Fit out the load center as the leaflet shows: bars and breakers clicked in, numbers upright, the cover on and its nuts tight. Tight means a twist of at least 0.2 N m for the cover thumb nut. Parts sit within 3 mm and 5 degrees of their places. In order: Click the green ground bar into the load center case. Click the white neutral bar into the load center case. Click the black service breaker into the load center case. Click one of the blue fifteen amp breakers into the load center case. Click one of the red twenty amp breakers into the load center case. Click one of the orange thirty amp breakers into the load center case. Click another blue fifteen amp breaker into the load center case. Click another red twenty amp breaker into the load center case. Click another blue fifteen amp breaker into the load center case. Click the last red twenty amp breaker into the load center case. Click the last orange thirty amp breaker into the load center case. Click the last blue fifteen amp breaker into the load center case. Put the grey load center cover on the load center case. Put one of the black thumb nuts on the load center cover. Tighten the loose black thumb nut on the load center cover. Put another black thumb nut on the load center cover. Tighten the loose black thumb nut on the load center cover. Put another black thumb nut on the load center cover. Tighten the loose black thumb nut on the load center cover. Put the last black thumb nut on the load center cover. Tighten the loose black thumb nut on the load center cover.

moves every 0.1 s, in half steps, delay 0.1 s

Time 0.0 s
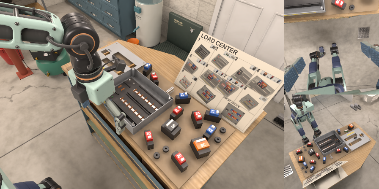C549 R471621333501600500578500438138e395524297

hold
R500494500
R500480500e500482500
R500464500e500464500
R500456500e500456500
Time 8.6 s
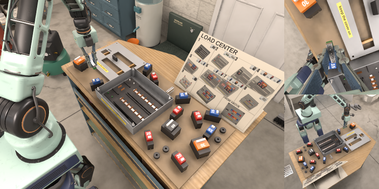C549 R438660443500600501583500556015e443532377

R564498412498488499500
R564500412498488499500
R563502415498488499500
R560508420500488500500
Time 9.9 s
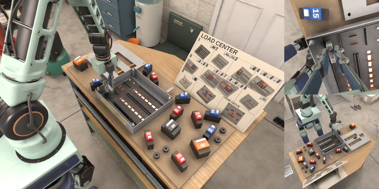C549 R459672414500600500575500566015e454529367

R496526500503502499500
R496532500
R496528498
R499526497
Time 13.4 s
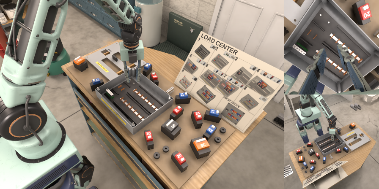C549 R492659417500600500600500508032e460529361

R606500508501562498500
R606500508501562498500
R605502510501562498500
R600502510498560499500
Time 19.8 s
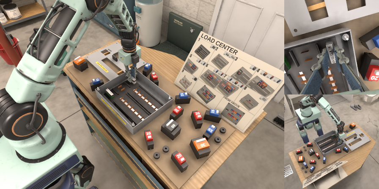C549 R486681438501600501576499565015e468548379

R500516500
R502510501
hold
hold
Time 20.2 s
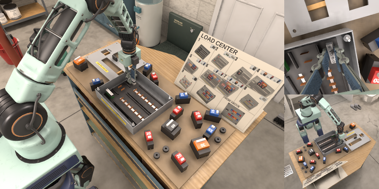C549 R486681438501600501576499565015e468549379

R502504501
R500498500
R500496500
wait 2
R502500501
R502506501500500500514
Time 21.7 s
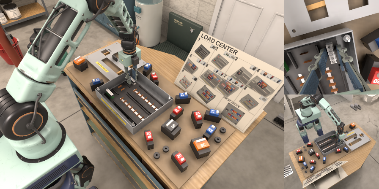C549 R486679438501600501576499566027e467546378

R506412492500502500527
R521420468500512500500
R533438443499524502500
R545466424499540502500
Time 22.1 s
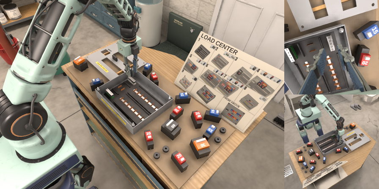C549 R489662433502600501580498561043e464535367

R552490414499550502500
R556500411499552502500
R556500410499554502500
R554500411498554499500
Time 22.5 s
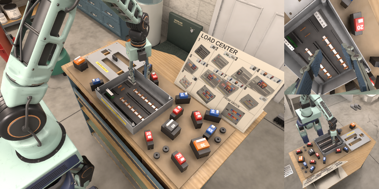C549 R499659417501600501595499533054e465531360

R554500411498552499500
R554498411499552502500
R554500411499552502500
R554500411498554499500
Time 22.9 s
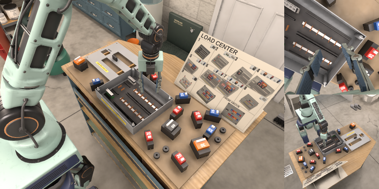C549 R510659397501600501600500493054e466528352

R554500411498554499500
R553500412500552500500
R553502412500552500500
R549504420497544501500
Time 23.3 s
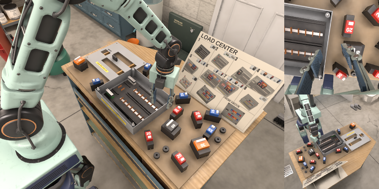C549 R522659377500600501588500453054e468528346

R544510430497536501500
R530522454498522499500
R513532478501510498500
R504522493
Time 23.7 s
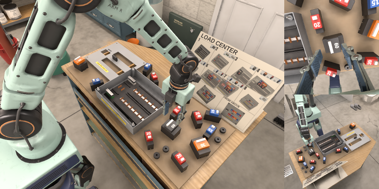C549 R531662363500600500572500431054e473530342

hold
R500500500
hold
R500504500
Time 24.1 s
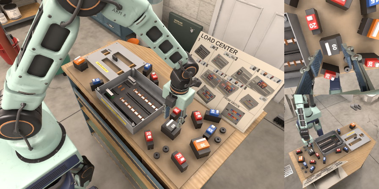C549 R532664362500600500572500430054e475531342

R498516499
R498530499
R500540500
R500542500500500500492
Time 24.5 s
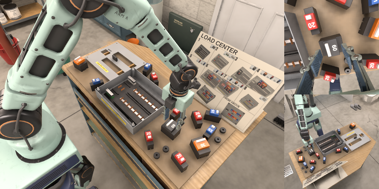C549 R532669361500600500572500430054e478534343

R500528500
R500512500500500500472
R500502500
R500502500
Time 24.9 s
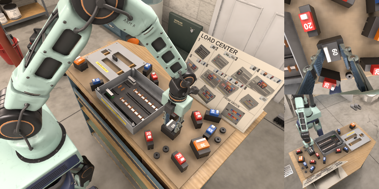C549 R532674361500600500572500430040e480536344

hold
hold
R500480500
R500454500
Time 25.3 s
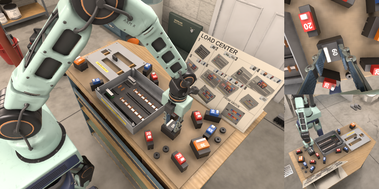C549 R532674361500600500572500430037e479535343

R500422500
R497404505500498500500
R483406521500486500500
R465420538499472502500
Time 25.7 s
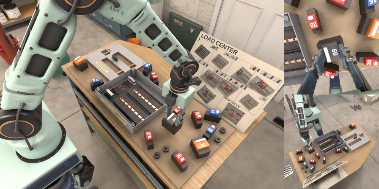C549 R531660362500600500572500431037e472529341

R446454558497460501500
R435482572500452500500
R427498578502448501500
R427500578499446502500
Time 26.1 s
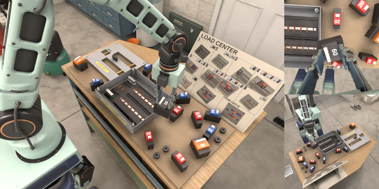C549 R519649376501600500591499458037e460522342

R428498576500448500500
R427500578502446501500
R428498576502448501500
R427498578501448503500
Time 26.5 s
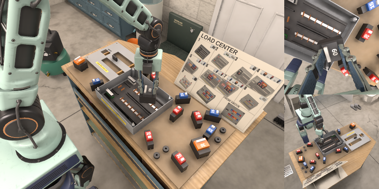C549 R503649393501600500600499498037e456521346

R427498580501446503500
R430500577500448500500
R428500576502448501500
R428500576502448501500
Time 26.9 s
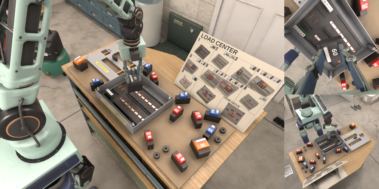C549 R489649408500600499594500533037e454522351

R434506570502454501500
R444514562502464501500
R463526542502478501500
R484532519500492500500
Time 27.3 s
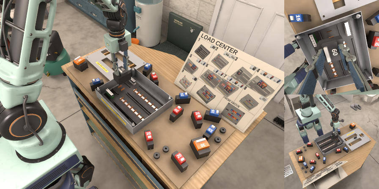C549 R473651425500600500576500565037e455526361

R496522504
hold
hold
hold
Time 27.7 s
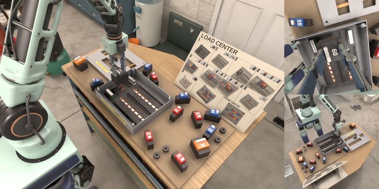C549 R472656426500600499575500566037e456528363

hold
hold
R501512498
R501528498502498501500
R498542499
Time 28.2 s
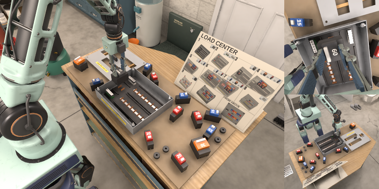C549 R472657426500600500575500566037e457529364

R500546500
R500542500
R501536498
R500528500501500498500
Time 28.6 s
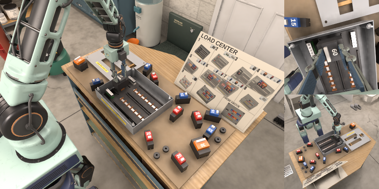C549 R472667426500600500575500566037e460533368

R498524499
R498520499
R501518498
R501516498
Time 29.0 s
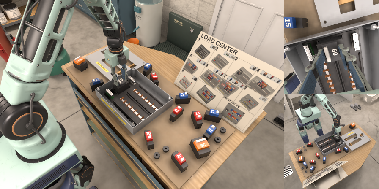C549 R472671426500600500575499566037e460535370

hold
hold
R501506498
R501498498
R501496498
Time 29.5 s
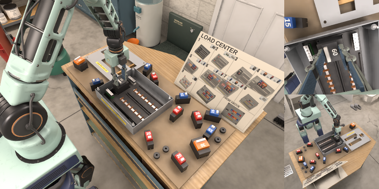C549 R472671426500600500575499566037e460535370

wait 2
R500500500
R500504500500500500514
R500504500500500500512
hold
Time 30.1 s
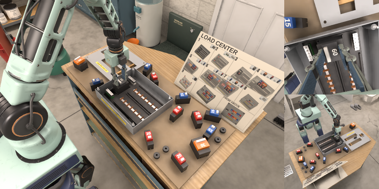C549 R472672426500600500575499566039e460535370

hold
hold
R500502500
hold
hold
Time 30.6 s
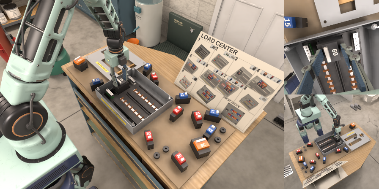C549 R472672426500600500575499566049e460535370

R500478500
R495454502500502500505
R471440504500508500500
R441446506500514500500
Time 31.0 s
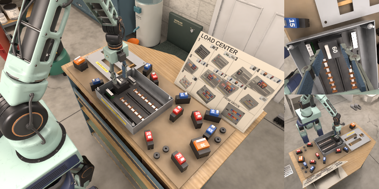C549 R471665426501600501576499565051e458532368

R415468509498522499500
R399490510497526501500
R398502512499526502500
R408508510499524502500
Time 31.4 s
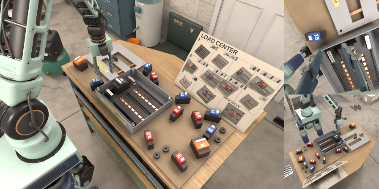C549 R449660428501600500587499550054e445527368

R436522506500518500500
R467534504500510500500
R488524501
R497508501
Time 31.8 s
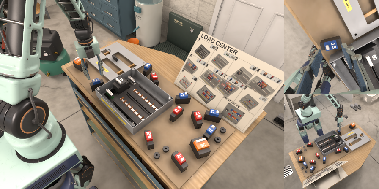C549 R440665429501600500591500542054e441528372

hold
hold
R499516502
R498532504
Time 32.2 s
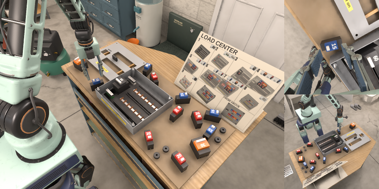C549 R440666429500600500591500542054e441529373

R498542504
R502542501500500500492
R500528500
R500510500500500500472
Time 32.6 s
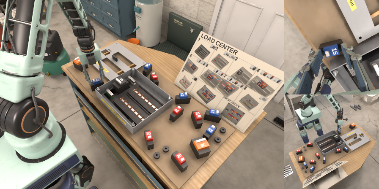C549 R440674430500600500591500542046e442533379

R500502500
R500502500
hold
hold
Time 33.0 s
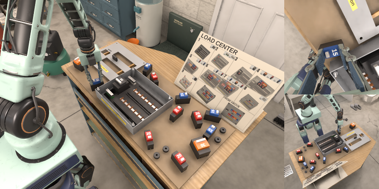C549 R440674430500600500591500542037e442534379

R500482500
R500456500
R500426500
R503408499
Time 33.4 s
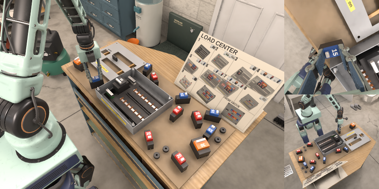C549 R440666430500600500591500542037e441529373

R524406496500496500500
R548420493499490502500
R575452488499486502500
R596482488499484502500
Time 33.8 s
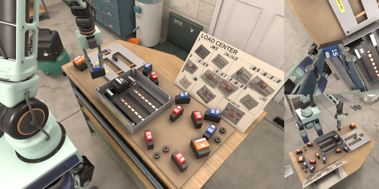C549 R447649429500600500589500546037e441523363

R604498485500484500500
R605500483500484500500
R605498483501482498500
R602500484501484498500
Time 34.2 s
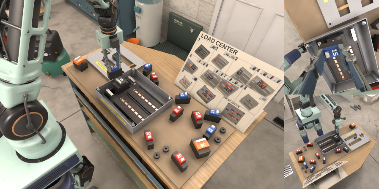C549 R470648425499600500582501557037e450524360

R595508485500486500500
R582516488500488500500
R554528491501492498500
R524534496501496498500
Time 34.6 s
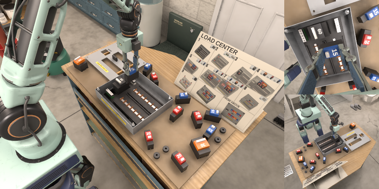C549 R490652422499600500576501566037e461529359

R505524498
hold
hold
R500498500
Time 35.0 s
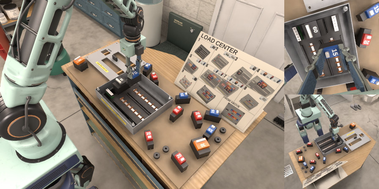C549 R491655422499600500575500566037e463530360

R500502500
R500512500499500497500
R500526500
R498542499
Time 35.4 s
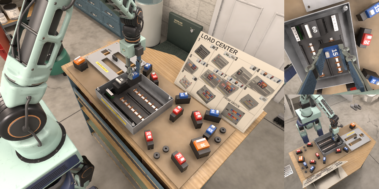C549 R491658422501600500575500566037e463531361

R498550499501498498500
R500542500
R500536500
R500530500
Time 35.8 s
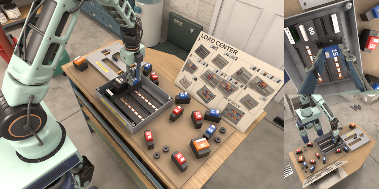C549 R491668422501600500574499567037e466535365

R500526500
R500522500
R500518500
R500516500
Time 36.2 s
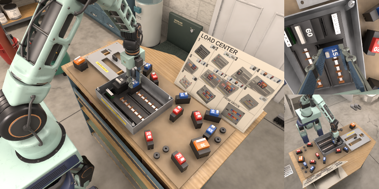C549 R491671422501600500575499567037e467537367

hold
hold
R500506500
R500498500
R500496500
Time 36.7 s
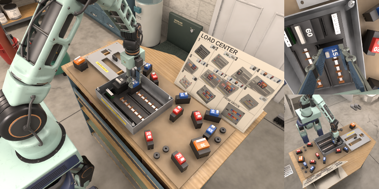C549 R491671422501600500575499567037e467537367

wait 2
R502500501
R502504501500500500514
R502504501500500500512
hold
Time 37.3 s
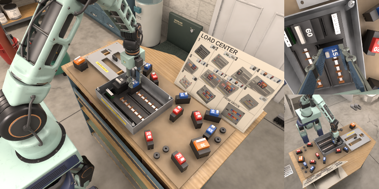C549 R491672422501600500575499567044e467537367

hold
hold
hold
R498480499
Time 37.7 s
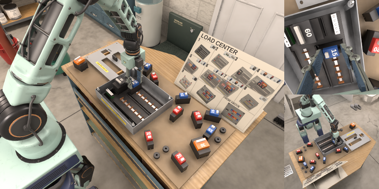C549 R491672422501600500575499567049e467537367

R501460498500502500505
R517444488500512500500
R536442478500524500500
R556462463500542500500
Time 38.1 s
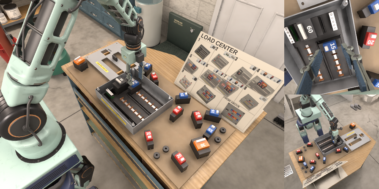C549 R493662420502600500579499562054e465533364

R570486454500558500500
R578500452500566500500
R579502450500568500500
R577500449500568500500
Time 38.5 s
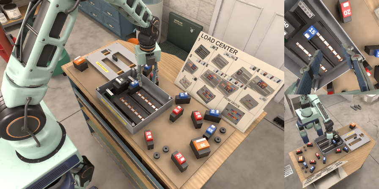C549 R511659409501600500599499515054e467532358

R576500451500568500500
R576502451500568500500
R575502448500568500500
R577500449501568498500
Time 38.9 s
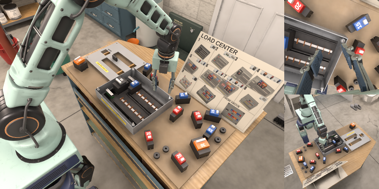C549 R528659397500600500593500463054e473535356

R576500451500568500500
R576500451500568500500
R577500449498568499500
R577500449498568499500
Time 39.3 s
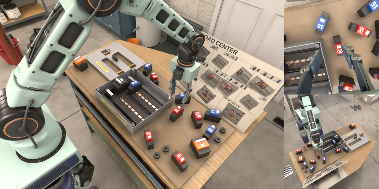C549 R545659386500600500562500422054e479540355

R575502453501566498500
R572506454501560498500
R564512458498548499500
R541524471498530499500
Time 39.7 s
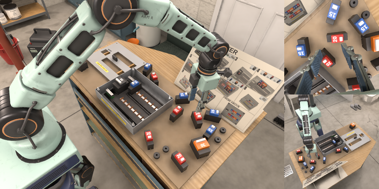C549 R560660376499600500522500402054e487548355

R521532486501512498500
R507522495501504498500
hold
hold
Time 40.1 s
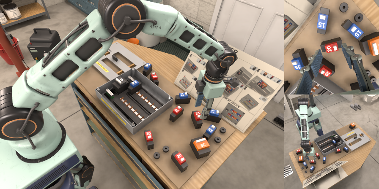C549 R563665374500600500516500401054e489551355

hold
R502516501
R504532502
R502542501
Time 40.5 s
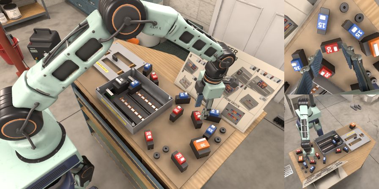C549 R563668374500600500516500401054e491553355

R500540500500500500492
R500526500
R500512500500498500471
R500504500
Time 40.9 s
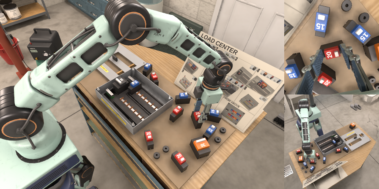C549 R563674375500600500516500401043e492556356

hold
hold
R500480500
R500454500
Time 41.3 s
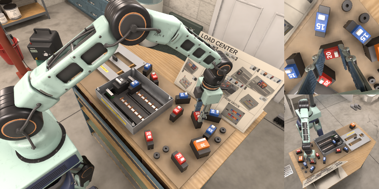C549 R563674374500600500517500401037e492556356

R500422500
R496404503500502500500
R477406515500512500500
R451422531500524500500
